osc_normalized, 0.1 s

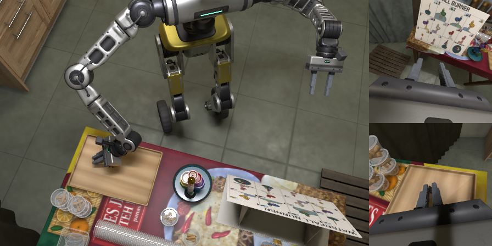R 371 -523 769, -5 -77 -64, -100 7 0, 9. L 413 314 1008, 73 -27 -62, -34 -94 0, 40. Camera 821 -287 2070, -36 10 -93, 26 97 0

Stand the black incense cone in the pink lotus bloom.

[0.048, 0.052, 0.114, 0.000, -0.001, 0.049, 0.88, 0.000, 0.000, 0.000, 0.000, 0.000, 0.000, 0.27]
